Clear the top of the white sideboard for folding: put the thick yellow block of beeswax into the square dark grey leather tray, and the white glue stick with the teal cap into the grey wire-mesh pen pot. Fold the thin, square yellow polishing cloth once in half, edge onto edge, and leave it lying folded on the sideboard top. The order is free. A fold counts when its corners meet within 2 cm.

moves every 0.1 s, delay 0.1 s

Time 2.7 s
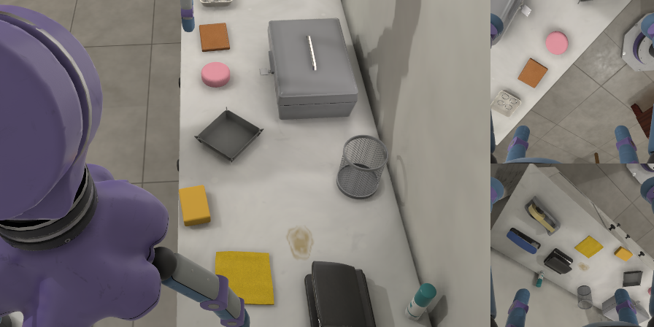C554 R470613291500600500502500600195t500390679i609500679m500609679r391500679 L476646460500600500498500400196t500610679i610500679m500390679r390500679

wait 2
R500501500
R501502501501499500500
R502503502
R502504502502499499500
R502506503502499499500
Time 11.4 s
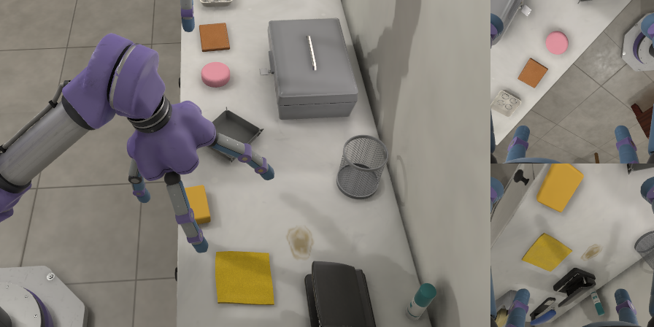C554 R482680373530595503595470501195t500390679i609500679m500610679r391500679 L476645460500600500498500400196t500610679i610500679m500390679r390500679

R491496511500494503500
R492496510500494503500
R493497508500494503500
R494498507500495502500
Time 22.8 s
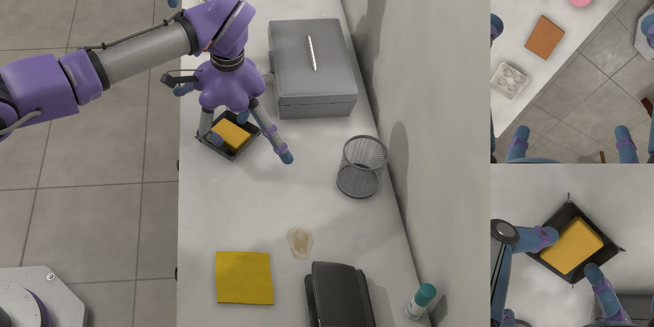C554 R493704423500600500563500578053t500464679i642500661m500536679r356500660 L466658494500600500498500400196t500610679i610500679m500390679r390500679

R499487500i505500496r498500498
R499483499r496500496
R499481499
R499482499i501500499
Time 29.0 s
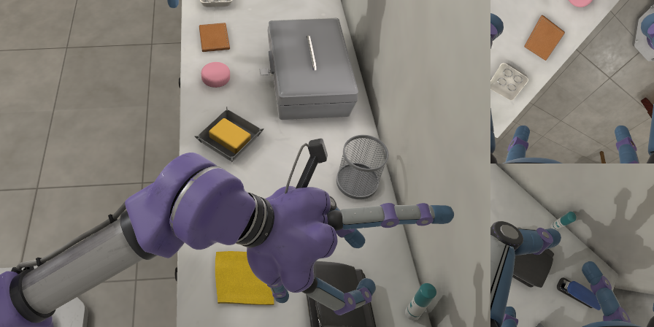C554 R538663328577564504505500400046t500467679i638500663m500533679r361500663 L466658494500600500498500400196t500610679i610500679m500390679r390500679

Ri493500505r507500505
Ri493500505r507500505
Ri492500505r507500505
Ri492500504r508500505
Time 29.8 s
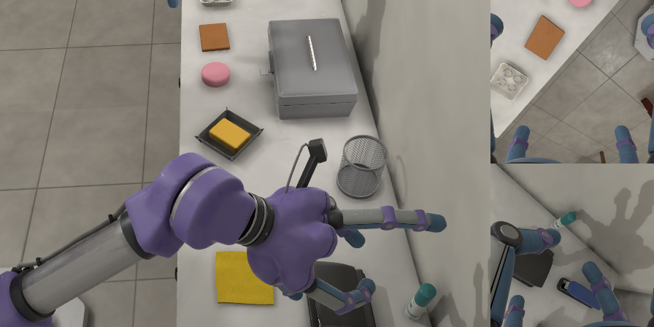C554 R538663328577564504505500400046t500467679i620500675m500533679r379500675 L466658494500600500498500400196t500610679i610500679m500390679r390500679

Ri492500503r508500504
Ri492500503r508500503
Ri492500503r508500503
Ri492500503r508500503
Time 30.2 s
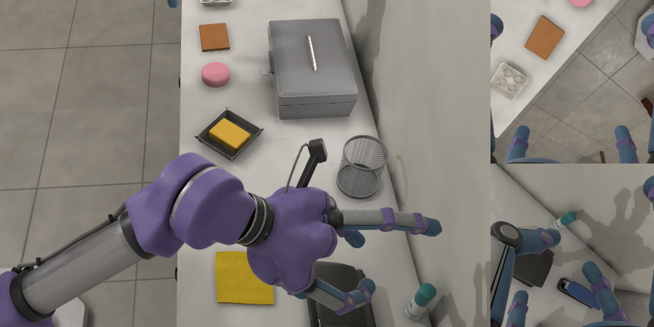C554 R538663328577564504505500400046t500467679i611500679m500533679r388500679 L466658494500600500498500400196t500610679i610500679m500390679r390500679

Ri492500503r508500503
Ri492500503r508500503
Ri492500502r508500503
Ri492500502r508500502
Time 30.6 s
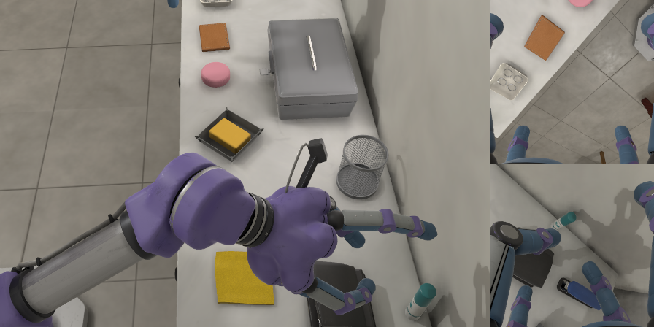C554 R538663328577564504505500400046t500467679i602500682m500533679r397500682 L466658494500600500498500400196t500610679i610500679m500390679r390500679

Ri492500502r508500502
Ri492500502r508500502
Ri492500502r508500502
Ri491500501r509500502
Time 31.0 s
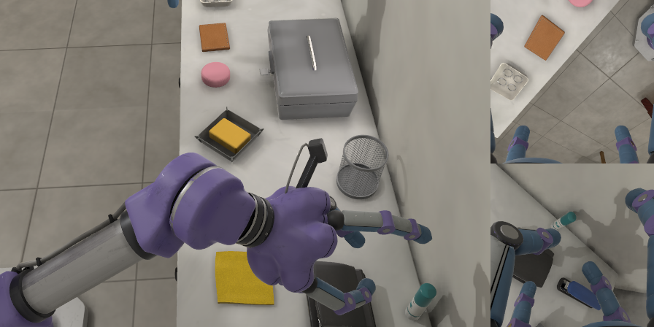C554 R538663328577564504505500400046t500467679i592500685m500533679r406500685 L466658494500600500498500400196t500610679i610500679m500390679r390500679

Ri491500501r509500501
Ri491500501r509500501
Ri491500501r509500501
Ri491500501r509500501
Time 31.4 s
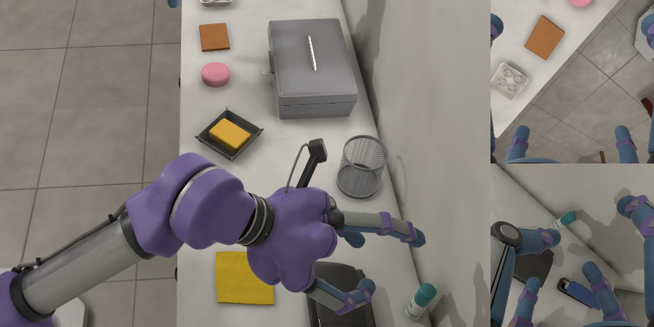C554 R538663328577564504505500400046t500467679i582500686m500533679r417500687 L466658494500600500498500400196t500610679i610500679m500390679r390500679

Ri491500500r509500501
Ri491500500r507500500
Ri491500500r505500500
Ri492500500r503500500
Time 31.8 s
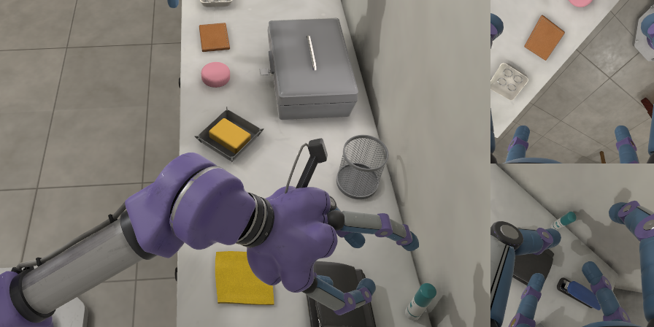C554 R538663328577564504505500400046t500467679i571500687m500533679r427500688 L466658494500600500498500400196t500610679i610500679m500390679r390500679

Ri492500500r503500500
Ri492500499
Ri492500499
Ri492500499r502500499
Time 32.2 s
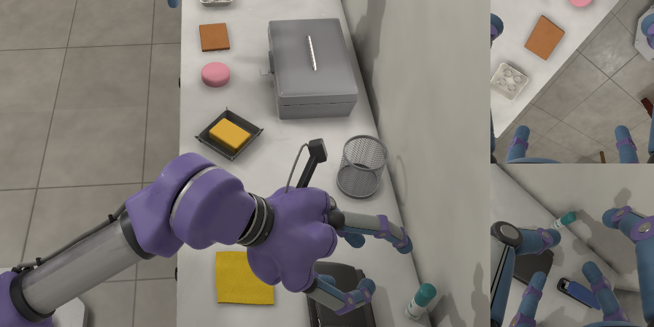C554 R538663328577564504505500400046t500467679i562500687m500533679r430500688 L466658494500600500498500400196t500610679i610500679m500390679r390500679

Ri492500499
Ri492500499r502500499
Ri492500499r503500499
Ri492500498r503500499
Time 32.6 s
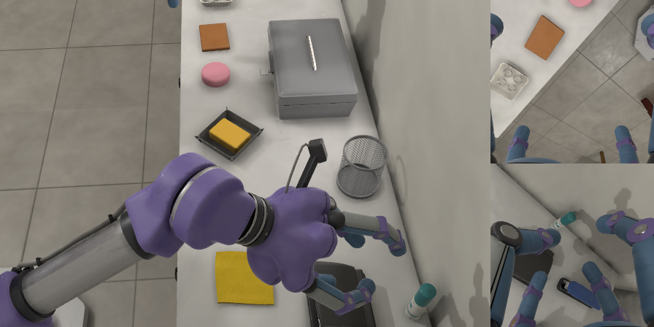C554 R538663328577564504505500400046t500467679i552500685m500533679r433500687 L466658494500600500498500400196t500610679i610500679m500390679r390500679

Ri492500498r504500499
Ri492500498r504500499
Ri492500498
Ri492500498r503500499
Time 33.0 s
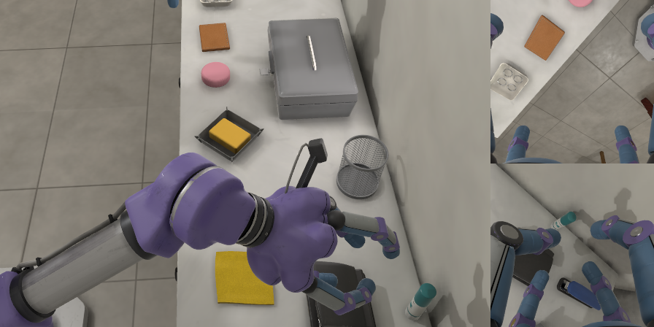C554 R538663328577564504505500400046t500467679i543500683m500533679r437500686 L466658494500600500498500400196t500610679i610500679m500390679r390500679

Ri492500498r503500499
Ri492500497r503500499
Ri492500497r503500499
Ri492500497r503500499
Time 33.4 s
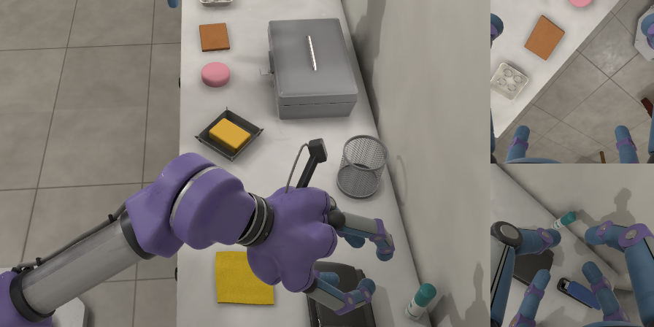C554 R538663328577564504505500400046t500467679i534500681m500533679r441500684 L466658494500600500498500400196t500610679i610500679m500390679r390500679

Ri492500497r503500499
Ri493500497r503500499
Ri493500497r503500499
Ri493500496r503500499
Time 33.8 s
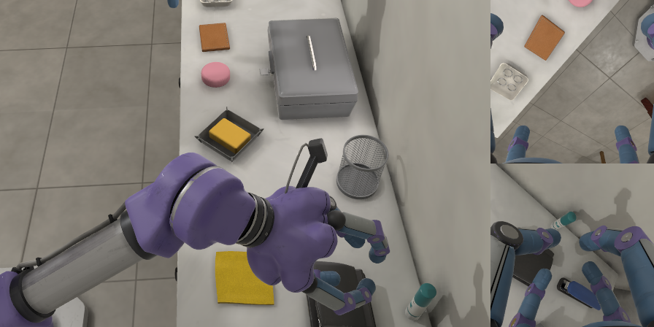C554 R538663328577564504505500400046t500467679i525500677m500533679r444500683 L466658494500600500498500400196t500610679i610500679m500390679r390500679

Ri493500496r503500499
Ri493500496
Ri493500496r502500499
Ri493500496r502500499
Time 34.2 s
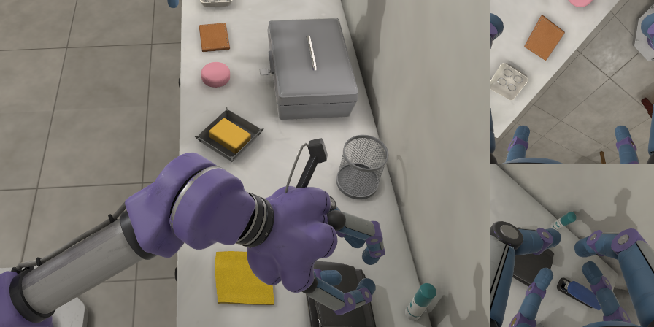C554 R538663328577564504505500400046t500467679i517500673m500533679r447500682 L466658494500600500498500400196t500610679i610500679m500390679r390500679

Ri493500496r502500499
Ri493500496r502500499
Ri494500495r502500499
Ri494500495r502500499
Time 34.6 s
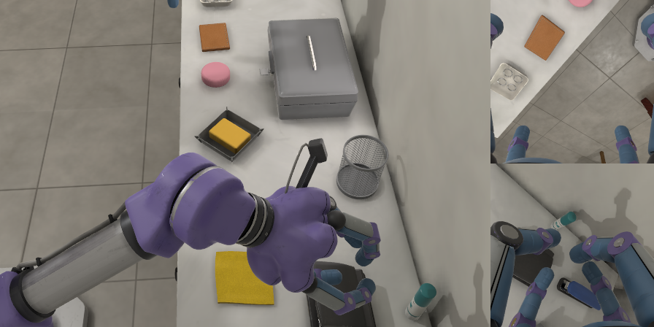C554 R538663328577564504505500400046t500467679i508500668m500533679r450500681 L466658494500600500498500400196t500610679i610500679m500390679r390500679

Ri494500495r502500499
Ri494500495r502500499
Ri494500495
Ri494500495r501500499
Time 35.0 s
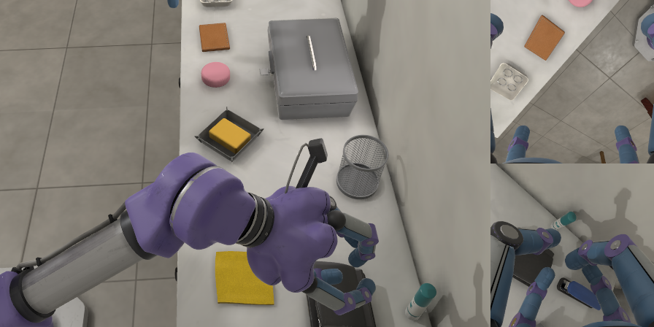C554 R538663328577564504505500400046t500467679i501500662m500533679r452500680 L466658494500600500498500400196t500610679i610500679m500390679r390500679

Ri494500495
Ri494500495
Ri495500495
Ri495500494
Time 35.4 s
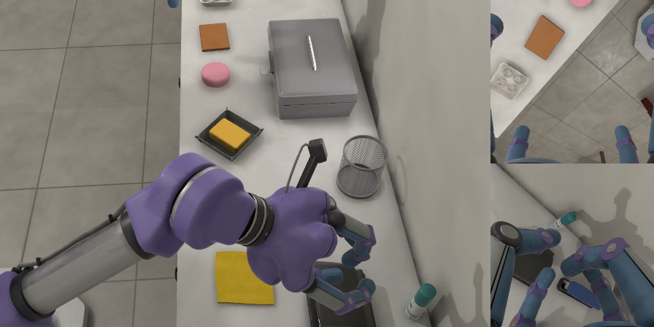C554 R538663328577564504505500400046t500467679i494500656m500533679r453500679 L466658494500600500498500400196t500610679i610500679m500390679r390500679

Ri495500494
Ri495500494
Ri495500494
R503501500500500501500i495500494
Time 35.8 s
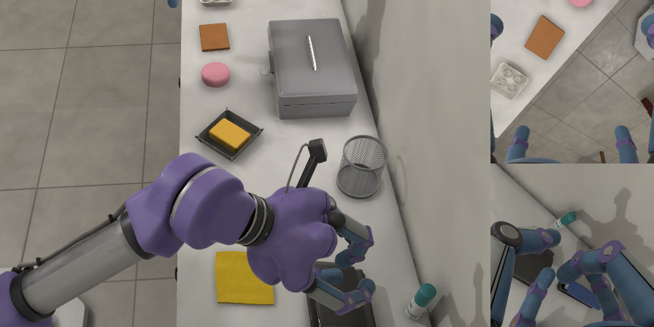C554 R538663328577564504505500400046t500467679i489500649m500533679r453500679 L466658494500600500498500400196t500610679i610500679m500390679r390500679

R506503500i495500494
R510506501500500502500i496500494 L500500500
R513509500500500503500i496500494
R515509501500500503500i496500494
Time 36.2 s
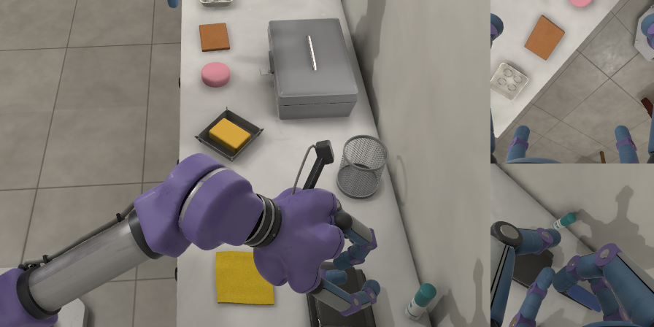C554 R540664328575566504505500400046t500467679i483500642m500533679r453500679 L466658494500600500498500400196t500610679i610500679m500390679r390500679

R515510501499500503500i496500494
R516511500499500503500i496500494
R516512500500500503500i496500494
R516513500500500503500i497500494
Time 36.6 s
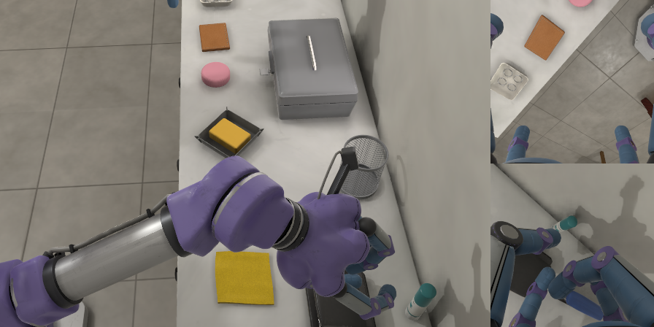C554 R547669328572569504506499400046t500467679i478500635m500533679r453500679 L466658494500600500498500400196t500610679i610500679m500390679r390500679

R515513500i497500494
R515513501500500502500i497500493
R515513501i497500494
R514513502500500501500i498500495
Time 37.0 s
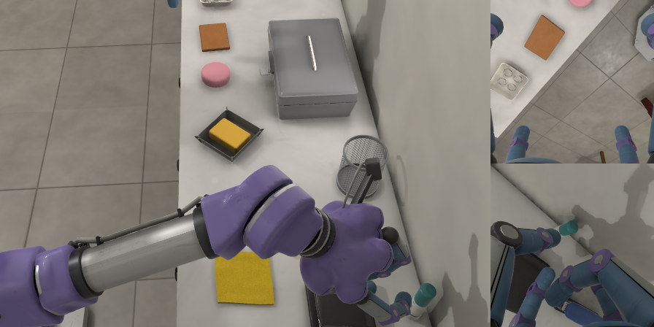C554 R554675328569572504506500400046t500467679i475500628m500533679r453500679 L466658494500600500498500400196t500610679i610500679m500390679r390500679

R513514501i499500496
R514514500i500500497
R514515500499501500500i500500497
R513516501i500500497
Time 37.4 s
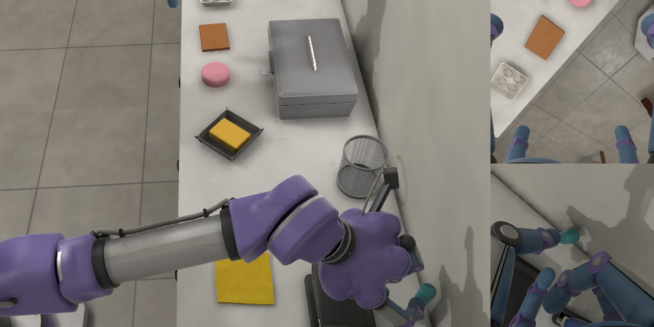C554 R560681328568573504506500400046t500467679i473500623m500533679r453500679 L466658494500600500498500400196t500610679i610500679m500390679r390500679

R513515501500500500500i500500497
R511514500
R509513500i500500497
R506510500
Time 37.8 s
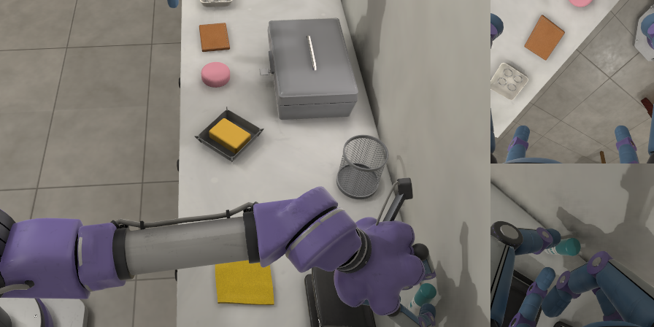C554 R565687329568573504506500400046t500467679i473500620m500533679r453500679 L466658494500600500498500400196t500610679i610500679m500390679r390500679

R504506500i500500498
R502503500i501500498
Ri501500498
Ri501500498
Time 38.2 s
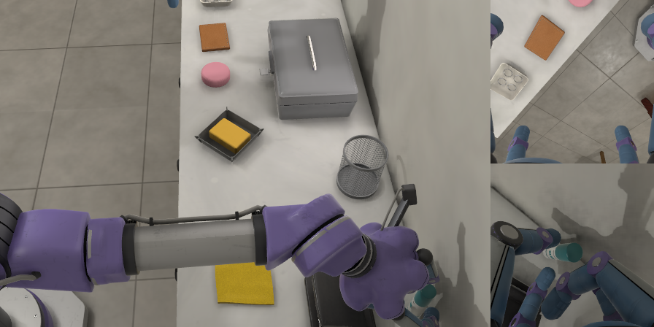C554 R567690329568573504506500400046t500467679i473500617m500533679r453500679 L466658494500600500498500400196t500610679i610500679m500390679r390500679

Ri500500497
Ri500500498
R500502501
R501503501
hold
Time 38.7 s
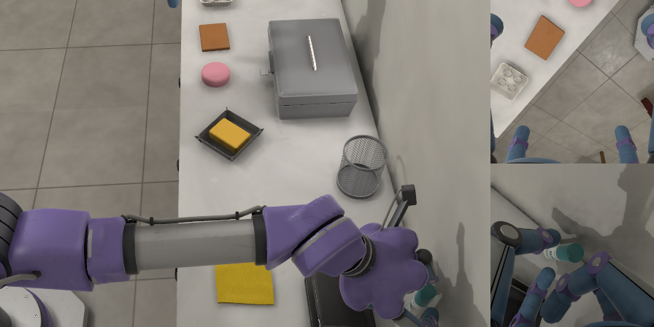C554 R567691329568573504506500400046t500467679i474500614m500533679r453500679 L466658494500600500498500400196t500610679i610500679m500390679r390500679

hold
hold
Rt500505501m500497501
hold
Rm500497500
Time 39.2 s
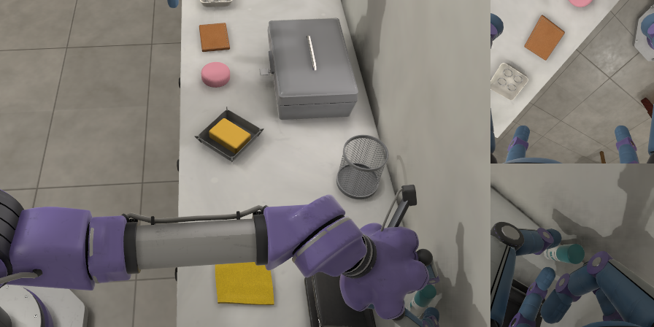C554 R568691329568573504506500400043t500469680i474500614m500532679r453500679 L466658494500600500498500400196t500610679i610500679m500390679r390500679

Rt500505500m500497500
Rt500505500m500497500
Rt500505500m500497500
Rt500505500m500497500
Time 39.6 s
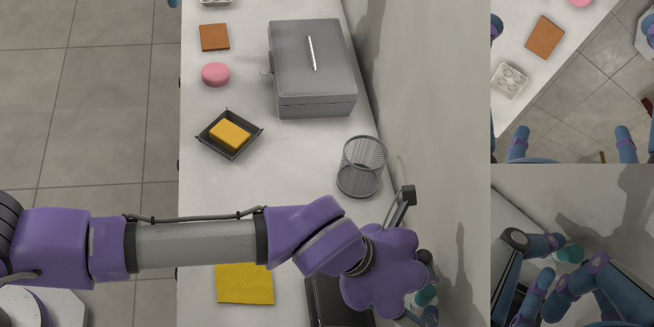C554 R568691329568573504506500400033t500476680i474500614m500528680r453500679 L466658494500600500498500400196t500610679i610500679m500390679r390500679

Rt500505500m500497500
Rt500505500m500497500
Rt500505499m500497500
Rt500506499m500497500
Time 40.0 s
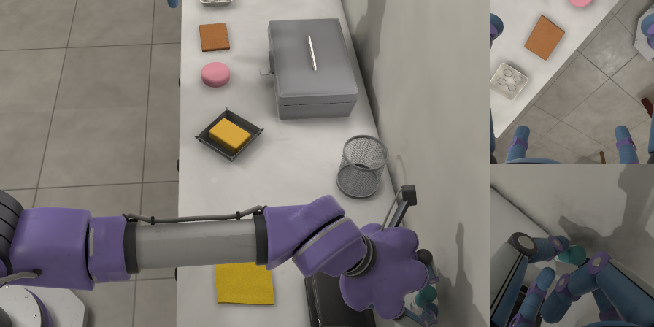C554 R568691329568573504506500400024t500481680i474500614m500525680r453500679 L466658494500600500498500400196t500610679i610500679m500390679r390500679

Rt500506499m500497500
Rt500506499
Rt500506499m500497500
Rt500506499
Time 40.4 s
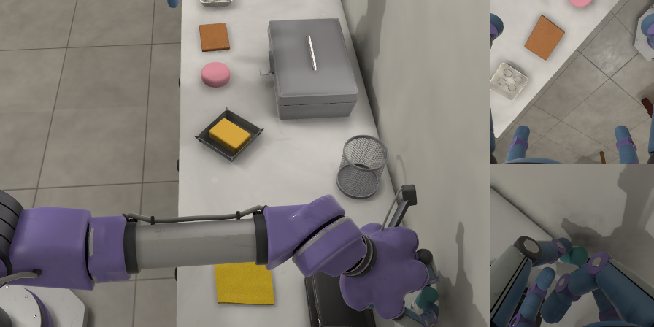C554 R568691329568573504505500400021t500485680i474500614m500526681r453500679 L466658494500600500498500400196t500610679i610500679m500390679r390500679

Rt500507498m499496500
Rt500511495
hold
hold
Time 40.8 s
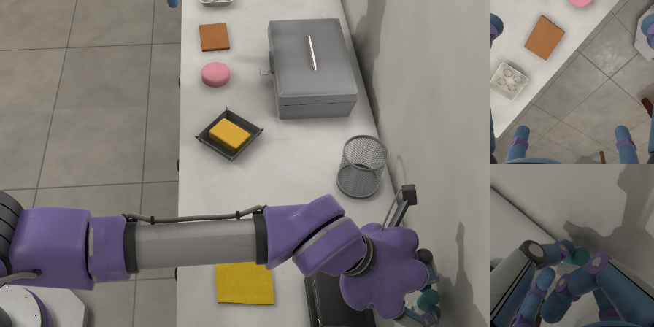C554 R568691329568573503505500400020t500490680i474500614m501529684r453500679 L466658494500600500498500400196t500610679i610500679m500390679r390500679

Rt500505496
Rt500503497
hold
R500500500t500505495
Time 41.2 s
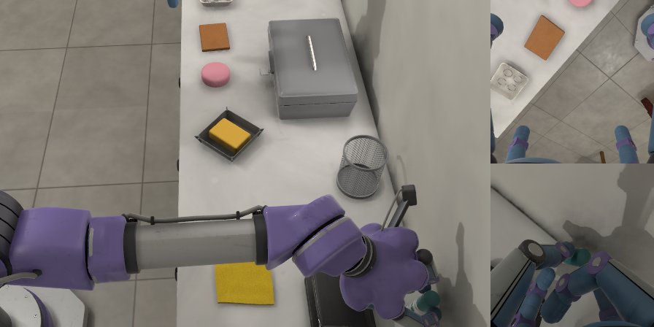C554 R568691329568573503505500400020t500491678i474500614m501531684r453500679 L466658494500600500498500400196t500610679i610500679m500390679r390500679

R499496500t500508494
R499490500t500510494
R498482499
R497477499
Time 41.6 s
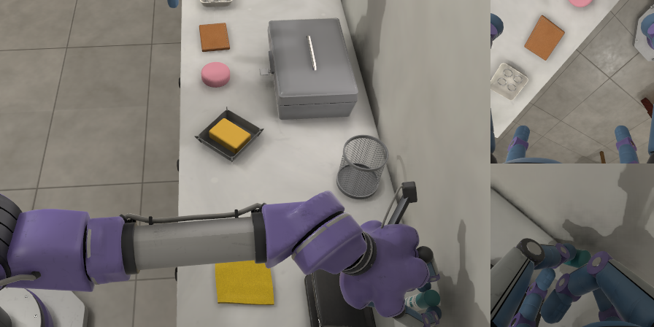C554 R567688329568573503506500400019t500494676i474500614m500532685r453500679 L466658494500600500498500400196t500610679i610500679m500390679r390500679

R496474502
R496473507
R493475513
R491476517
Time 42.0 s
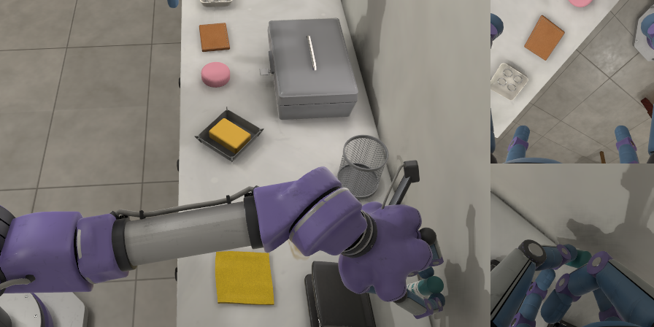C554 R565677331568573504505500400018t500495676i474500614m500533685r453500679 L466658494500600500498500400196t500610679i610500679m500390679r390500679

R491478519
R491480522
R491483525
R491485527
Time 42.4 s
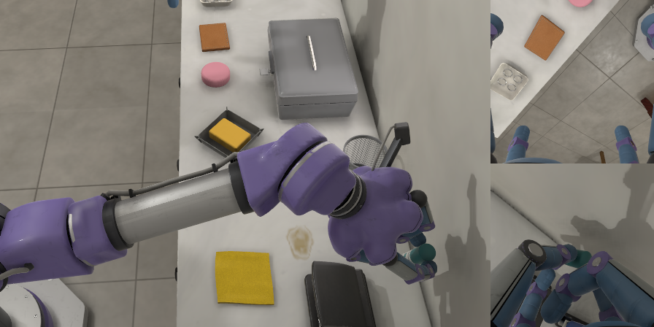C554 R561668339568573504506500400018t500495676i474500614m500533685r453500679 L466658494500600500498500400196t500610679i610500679m500390679r390500679

R492487528
R493489528
R494490529
R495490530
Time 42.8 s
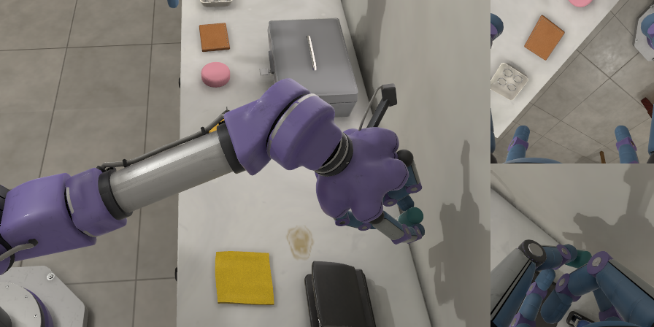C554 R558663351568573503505500400018t500495676i474500614m500533685r453500679 L466658494500600500498500400196t500610679i610500679m500390679r390500679

R495491530
R494493530
R494494529
R494495530
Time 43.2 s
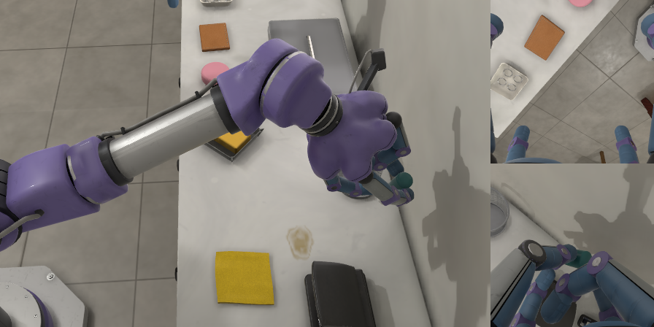C554 R556660364568573504506500400018t500495676i474500614m500533685r453500679 L466658494500600500498500400196t500610679i610500679m500390679r390500679

R494496530
R495498530
R496499529
R497500529
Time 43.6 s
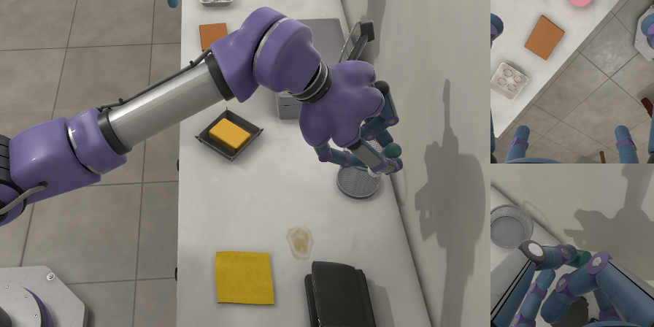C554 R554658377568573504506500400018t500495676i474500614m500533685r453500679 L466658494500600500498500400196t500610679i610500679m500390679r390500679

R497501529
R497502530
R498501528
R499500524
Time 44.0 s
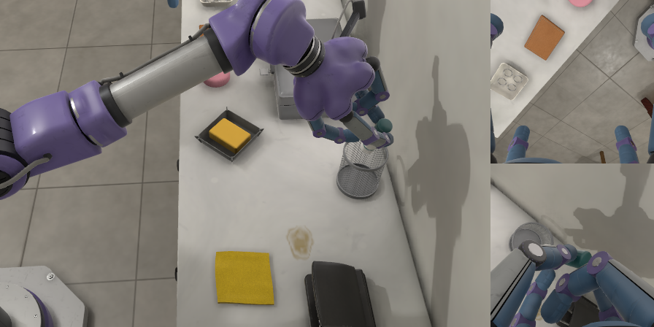C554 R553659390568573503505500400018t500495676i474500614m500533685r453500679 L466658494500600500498500400196t500610679i610500679m500390679r390500679

R499501517
R500500512
hold
hold
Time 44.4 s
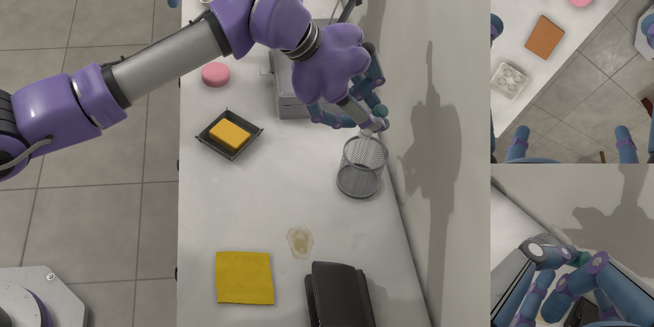C554 R553659396568573503505500400018t500495676i474500614m500533685r453500679 L466658494500600500498500400196t500610679i610500679m500390679r390500679

hold
hold
Rt500500501r495500500
Rt500501501r492500502
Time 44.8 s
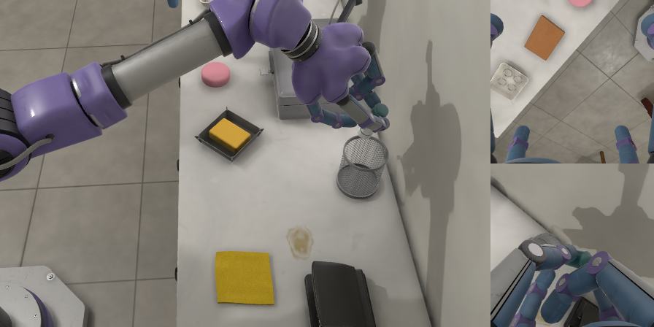C554 R553659396568573504505500400019t500495676i474500614m500533685r453500679 L466658494500600500498500400196t500610679i610500679m500390679r390500679

hold
Rr492500501
Rt500505497r492500501
Rt500507496r492500501
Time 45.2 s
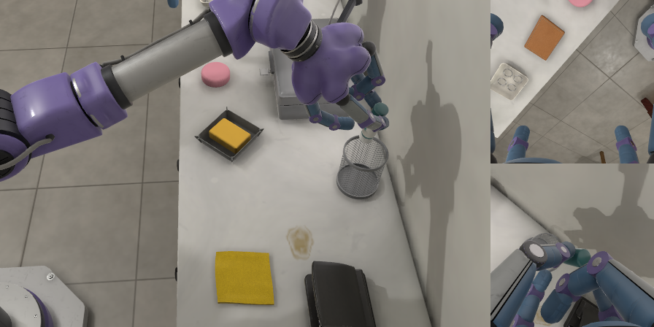C554 R553659396568573504506500400020t500492679i474500614m500531685r444500681 L466658494500600500498500400196t500610679i610500679m500390679r390500679

Rt500508494r492500501
Rt500508494r492500501
hold
hold
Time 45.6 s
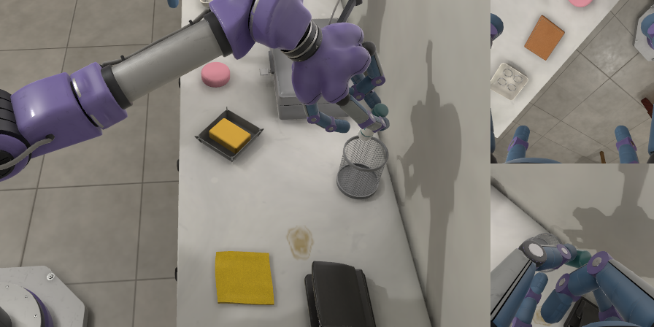C554 R553659396568573504506500400018t500495676i474500614m500533685r434500682 L466658494500600500498500400196t500610679i610500679m500390679r390500679

hold
R500501500
R500503500499500500500
R499505500498500500500
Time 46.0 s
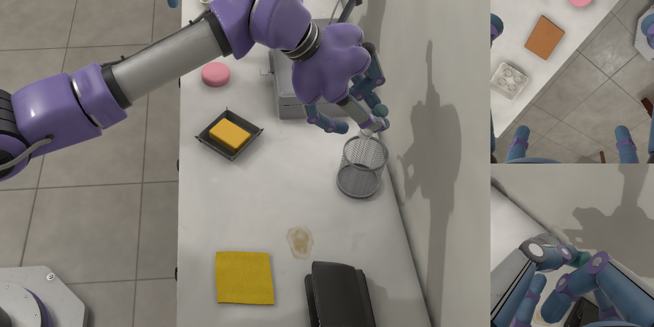C554 R553659396568573503505500400018t500495675i474500614m500533685r432500682 L466658494500600500498500400196t500610679i610500679m500390679r390500679

R499505501
R500506501498500500500
R500506500
R500505501498500500500
